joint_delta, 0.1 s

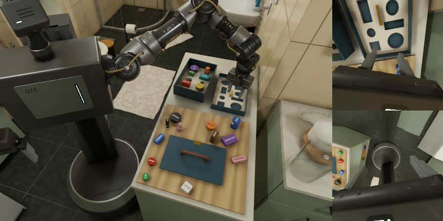R joints 131 19 -85 121 -84 43 -164, 371 -109 330, 0 0 -100, 0 -100 0, 110. L joints 34 122 -74 92 -55 25 14, 118 768 113, 0 0 -100, 84 54 0, 52. Torso joints 644. Camera 741 224 868, -62 18 -77, 28 96 0

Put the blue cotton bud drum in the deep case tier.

L457468590511468482526500
